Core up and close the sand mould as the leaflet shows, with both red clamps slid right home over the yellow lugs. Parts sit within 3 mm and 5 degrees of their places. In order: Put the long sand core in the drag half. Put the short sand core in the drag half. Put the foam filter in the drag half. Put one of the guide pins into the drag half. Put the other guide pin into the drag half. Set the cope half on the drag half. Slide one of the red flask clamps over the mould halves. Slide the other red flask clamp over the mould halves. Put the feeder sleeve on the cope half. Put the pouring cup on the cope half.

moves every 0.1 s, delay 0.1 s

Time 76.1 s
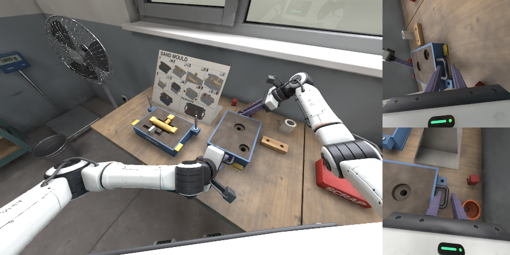C548 R573620382452583528551501586031e601573289 L535619311550570551464571439031e427582279 E494548

hold
hold
R501500500500500499469 L500500500500500500469
Re497502500
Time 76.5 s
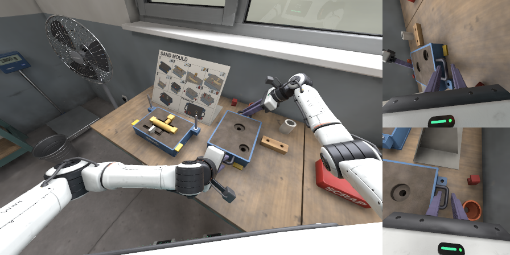C548 R573620382452583528551500586031e600573289 L536620311551570551464571439031e427582279 E494548

hold
R499500500
hold
hold
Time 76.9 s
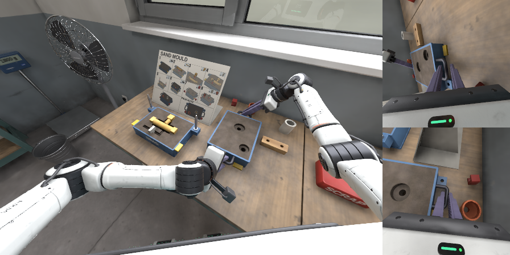C548 R573620382453584527550500587012e600574289 L536620311551570551464571439014e427582279 E494548

hold
hold
R499495499 L499496498
R498489498 L498490497
R497476496 L497478494
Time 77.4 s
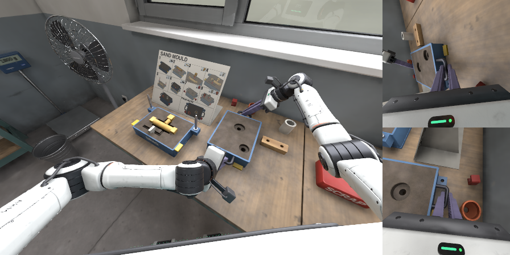C548 R573620382453584527549500587012e600573289 L535619311550570551463571440012e427582279 E494548

R495462494 L497463493
R495448495 L498449493
R496439494 L497442492
R497442494 L497443492
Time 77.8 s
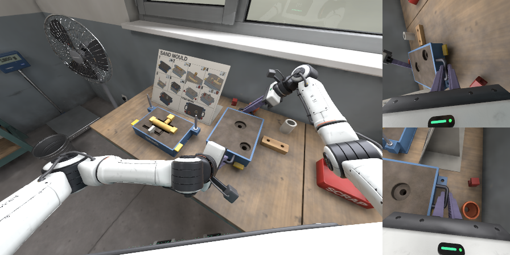C548 R571608378454585525550501587012e603570288 L533608308549572549462568437012e428576283 E494548

R497445495e502491502 L498446492
R496449494e500492503 L497450492
R495449494e502488504 L495451492
R493450492503504502500e505489501 L488452493502502497500
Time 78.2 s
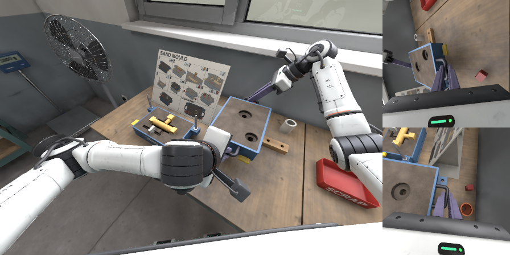C548 R570590375454585525550501587012e603565291 L531589305549572549462568438012e431567288 E494548

R491452489503507502500e509491497 L479455495502505497500
R487460485503511502500e513496492 L465464498502510497500
R484468482503514502500e517499487 L454472501502513497500
R481479481502515503500e517501485 L450482504502514498500
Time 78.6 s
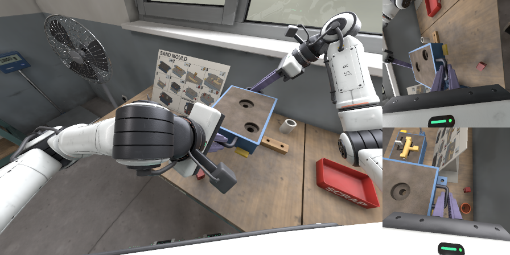C548 R567577370457585530557500582012e606563290 L522575304554572545457569441012e421563288 E494548

R483485481502515503500e513503487 L453488506502513498500
R485489483502514502500e507507490 L459492507502511498500
R487489485502512502500e503506494 L465492507502509498500
R489489488502510502500e501504497 L472492506502507498500
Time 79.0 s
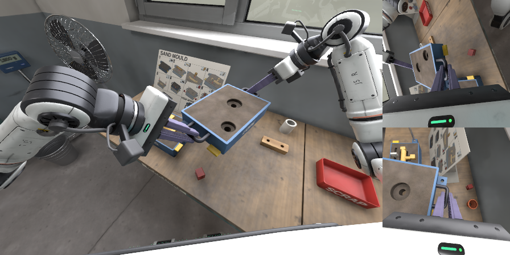C548 R559574362464585539573500568012e611565285 L502573306563571531446569452012e396562274 E494548

R492489490502508502500e502503497 L479493504502505498500
R495490493502506501500 L486493502502503498500
R498491495502504501500 L492492501501501498500
R499491497 L496492500
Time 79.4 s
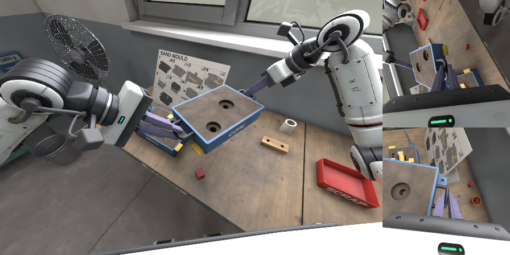C548 R556573358468585543580500560012e611566284 L492573309566571525441569458012e388562266 E494548

L498493499
hold
hold
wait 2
R500490497
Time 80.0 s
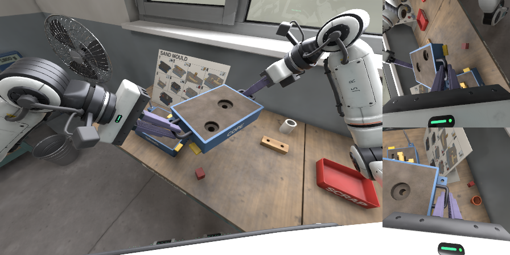C548 R555573358468584543580500559012e611566284 L492572309566571525441570459012e387562266 E494548

R500489496
R500490496502502501500
hold
hold
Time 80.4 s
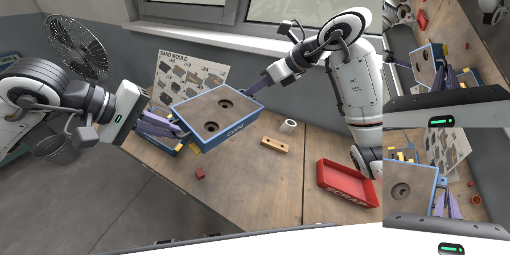C548 R555573358469585543581500559012e611566284 L491572309566571525441569459012e387562266 E494548

R500492498 L500493499501499498500
B500500499
B500500495
B500500490
B500500485
B500500480
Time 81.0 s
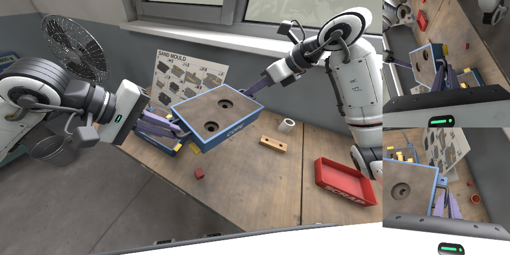C548 R555573358469584544581499559012e611566284 L491572309566571525441569459012e387562266 E494548

B500500474
R501492497 B500500469
B500500465
B500500461
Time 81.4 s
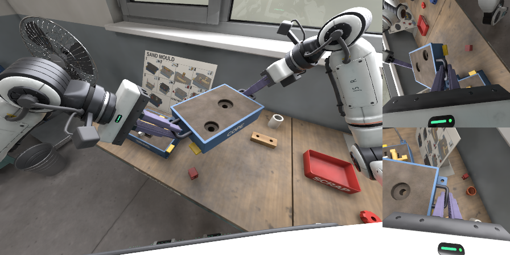C548 R555573358469584544581500559012e611566284 L492572309566571525441569459012e387562266 E494548

L500493498 B500500456
B500500451
B500500447
R500492497501502502500 B500500443
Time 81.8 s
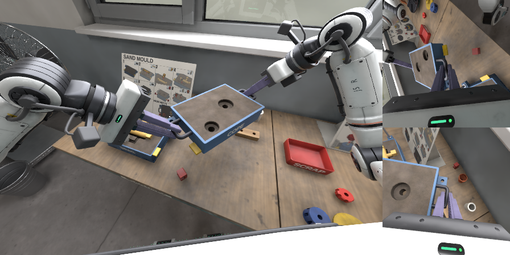C548 R556573358469584544581500559012e611566284 L492572309566571525441570459012e387562266 E494548

R500492497 B500500439
B500500436
B500500433
B500500429
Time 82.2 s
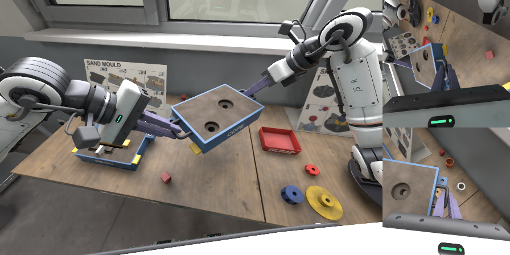C548 R556573358468584543581500559012e611566284 L492573309566571525441569459012e387562266 E494548

B500500426
B500500424
B500500422
R500492497 L500493498501499498500 B500500420
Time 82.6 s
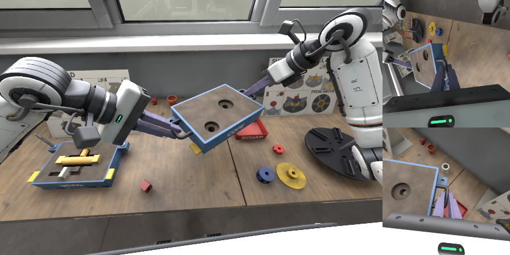C548 R556573358468584543581500559012e611566284 L492573309566571525441569459012e387562266 E494548

B500500419
B500500417
R500491497 B500500416
B500500415
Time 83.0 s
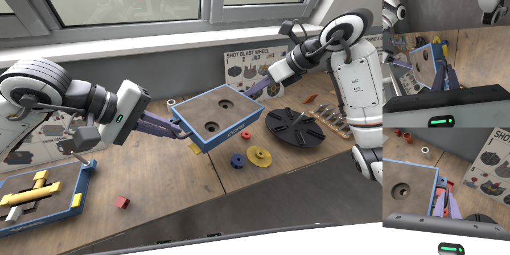C548 R556573358468584543581501559012e611566284 L492573309566571525441569459012e387562266 E494548

B500500415
B500500415
B500500415
B500500416
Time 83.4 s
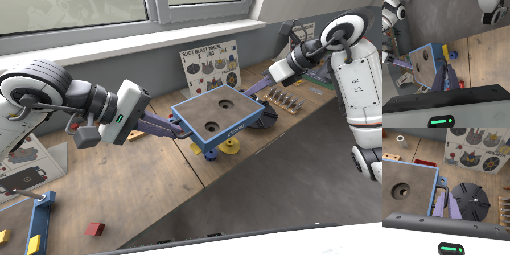C548 R556573357468584543581501558012e612566284 L492573309566571525441569459012e387562266 E494548

B500500417
B500500418
B500500419
B500500421
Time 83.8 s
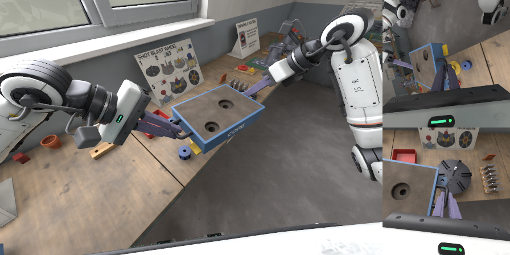C548 R556573357468584543581501558012e612566284 L492573309566571525441569459012e387562266 E494548

B500500423
L499492498 B500500426
R499492498 B500500428
B500500431
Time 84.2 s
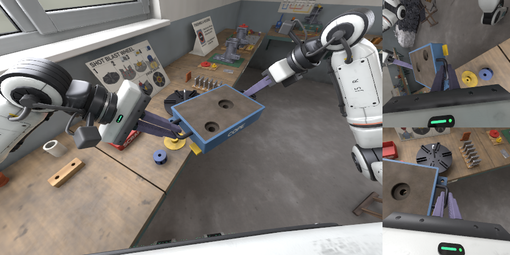C548 R556573357468584543581501558012e613566281 L492573309566571525441569459012e389562269 E494548

B500500435
B500500438
B500500442
B500500446
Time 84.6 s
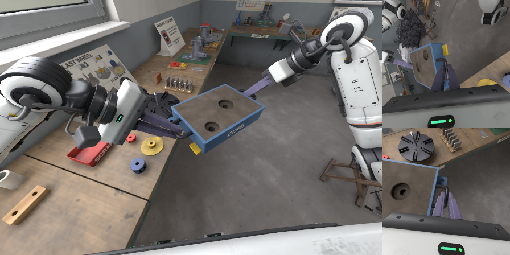C548 R556573358468584543581501559012e611566284 L492573309566571525441569459012e387562266 E494548

B500500450
B500500454
R498492498 B500500458
B500500463
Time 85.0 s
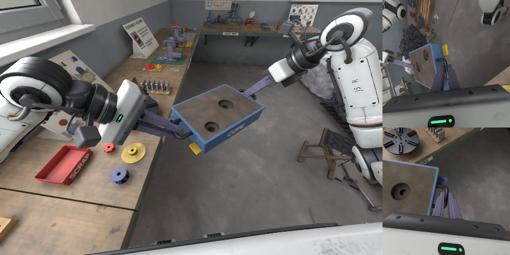C548 R556573358468584543581501559012e611566284 L492573309566571525441569459012e387562266 E494548

L498493498 B500500468
B500500473
B500500478
B500500483
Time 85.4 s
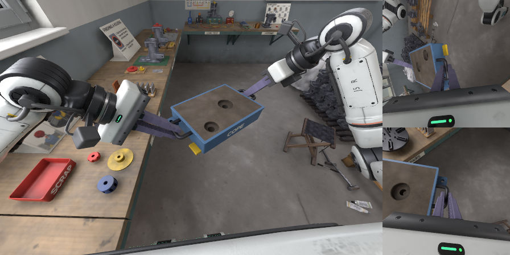C548 R556573358468584543581501559012e611566284 L492573309566571525441570459012e387562266 E494548

R499491498501501500500 B500500488
B500500493
B499500498
B494500500
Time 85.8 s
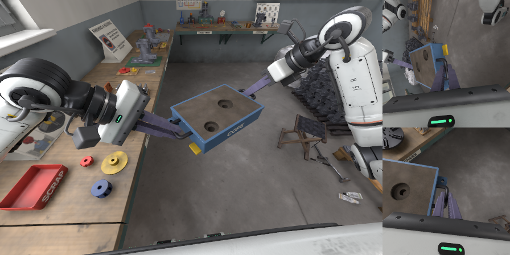C548 R555572358469585543581500559012e611565284 L492573309566571525441570459012e387562266 E494548

B486500500
B477500500
R500491495 B468500500
B460500500
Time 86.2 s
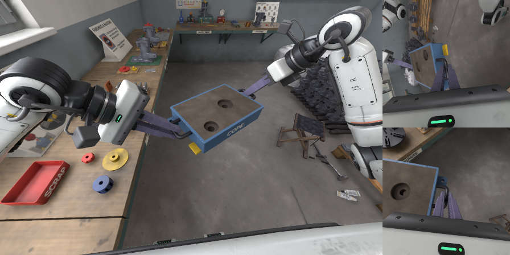C549 R555573358469585543581500559012e611565284 L491573309566571525441569459012e387562265 E494549

B454500500
B448500500
L500492497 B443500499
B439500499
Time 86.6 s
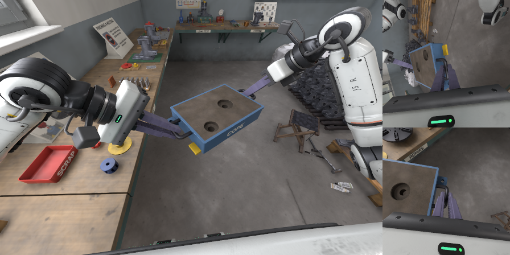C549 R555573358468585543581500559012e611566284 L491573309566571525441569459012e387562265 E494548

B435500500
B433500500
B431500500
B431500500
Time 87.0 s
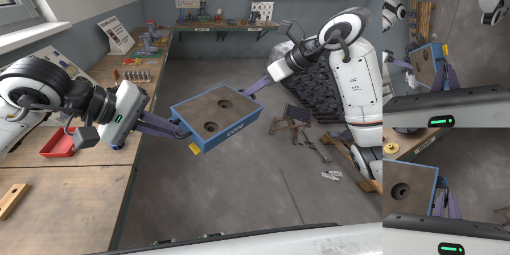C548 R555573358468585543581500559012e611566284 L491573309566571525441569459012e387562266 E494548

B432500500
B433500500
B436500500
B440500500
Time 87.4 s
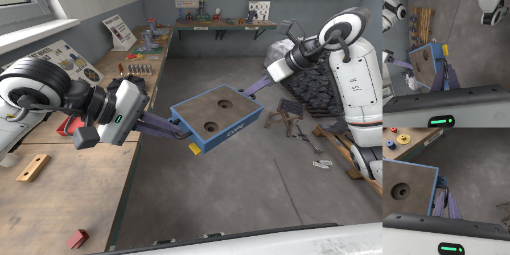C548 R555573358468585543581500559012e611566281 L491573309566571525441569459012e387562262 E494548

B445500500
B451500500
B457500500
B464500500
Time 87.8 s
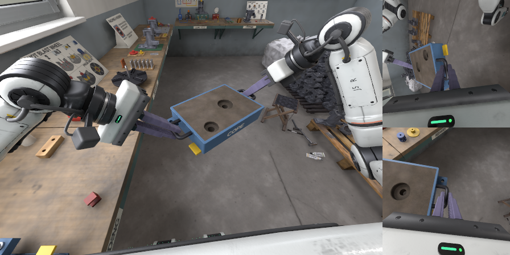C548 R555572358468585543581500559012e611566285 L491573309566571525441570459012e387562266 E494548

B472500500
B480500500
B488500500
hold
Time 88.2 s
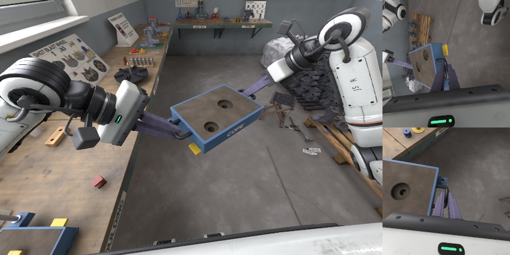C548 R555572358468585543581500559012e611566285 L491572309566571525441570459012e387562266 E494548

B500500504
B501500512
B500500520
R498491497 L498492497 B499500528
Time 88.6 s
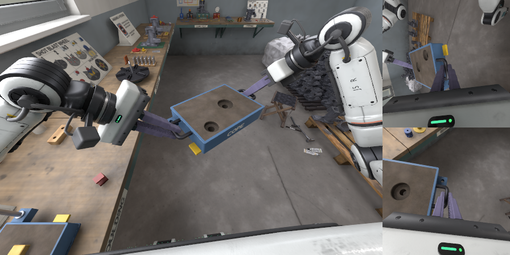C549 R555573358468585543581500559012e610566285 L491573309566571525441569459012e386562264 E494548

B499500535
R499492498 B500500541
B500500547
B500500554
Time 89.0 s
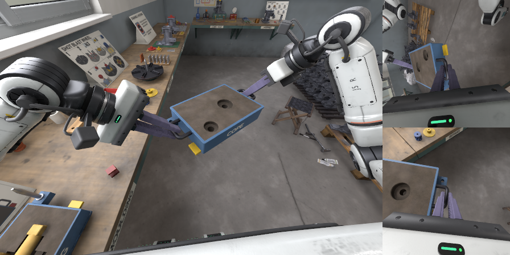C548 R555572358468585543581500559012e611566285 L491572309566571525441570459012e387562265 E494548

R499492497 L499493498 B500500560
L499493498501499498500 B500500565
R499492498 L499493498 B500500569
B500500572
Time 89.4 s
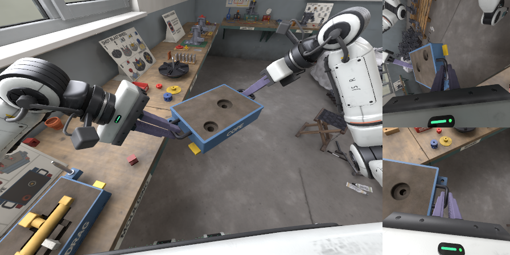C548 R555573358468585543581500559012e611566285 L491573309566571525441570459012e387562265 E494548

B500500576
B500500579
B500500581
B500500581
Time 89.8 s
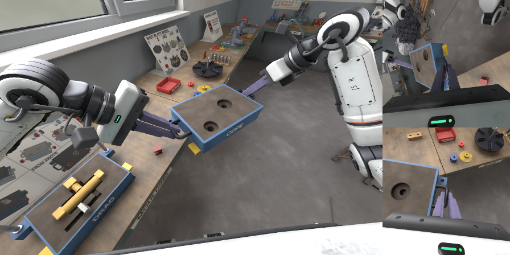C548 R555573358468585542581500559012e610566285 L491573309566571525441570459012e386562265 E494548

B500500582
R500491497 B500500582
B500500581
R500491497502502502500 B500500579
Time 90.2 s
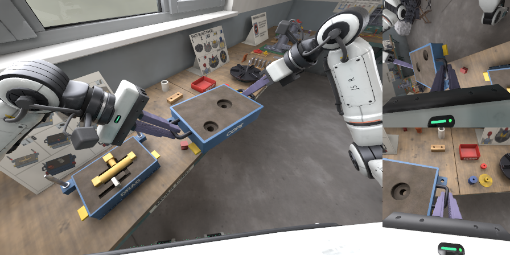C548 R555573358468585542581500559012e608565288 L491573309566571526442570459012e385562261 E494548

B500500577
B500500574
B500500571
B500500566
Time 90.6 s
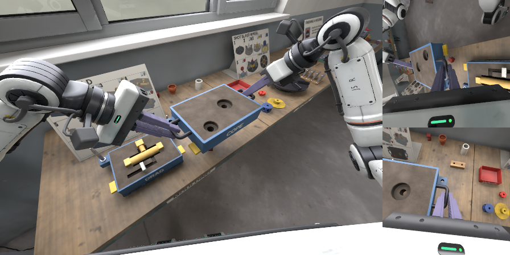C548 R555573358468585543581501559012e611566285 L491572309566571526441570459012e386562265 E494548

B500500561
B500500556
B500500550
R501492497 B500500544
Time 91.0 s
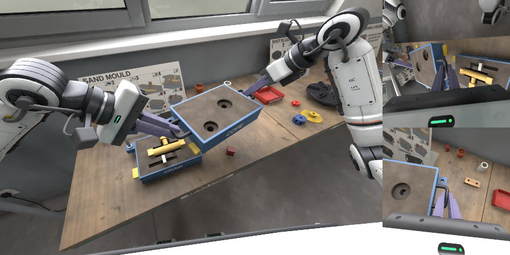C548 R555573358468585543581501559012e611566285 L491572309566571526441570459012e386562265 E494548

B500500537
B500500530
B500500522
L501493498 B500500515
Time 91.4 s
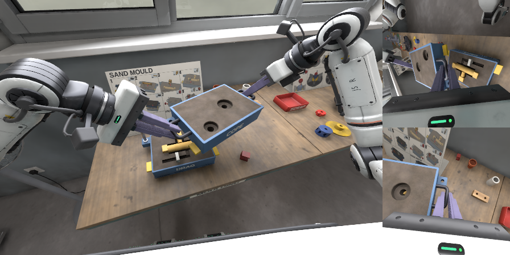C548 R555573358468585543581501559012e611566284 L491573309566571526441570459012e387562265 E494548

R502491497 B500500508
hold
hold
R500492498 L500493498
